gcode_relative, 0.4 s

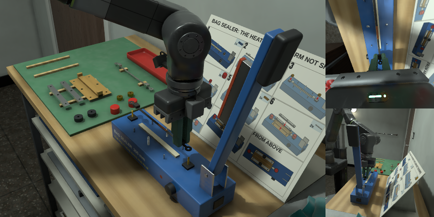R 354 540 115, 1 0 -100, -8 100 -1, 11. Base. Camera 816 198 571, -70 45 -55, 53 85 1

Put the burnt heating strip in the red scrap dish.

G91 G1 X-75.8 Y6.4 Z9.7 A0.3 B0.4 C0.0 S0.4
